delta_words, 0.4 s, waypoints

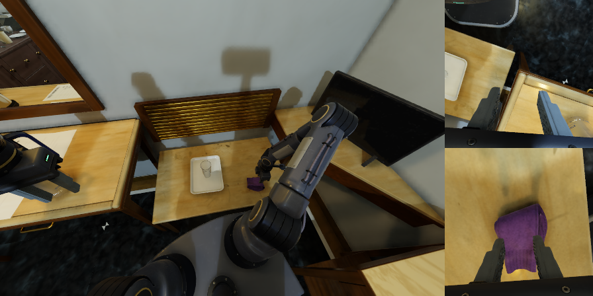R 227 811 403, -1 100 0, 1 0 -100, 34. L -382 339 133, 0 100 0, -91 -1 -42, 46. Base. Head -25 52. Camera 1361, 0 79 61, 100 0 0

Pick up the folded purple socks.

R left 12 down 26 near 3 tipaway 0 open 69 L right 0 B500500500
